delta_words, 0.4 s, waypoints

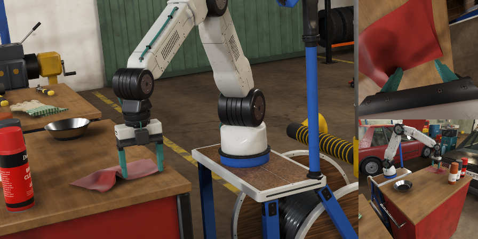R -136 485 1384, 0 100 0, 95 0 30, 83. Camera 1493, -2 25 97, 100 9 0

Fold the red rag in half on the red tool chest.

R left 50 up 44 near 31 ccw 12 close 40
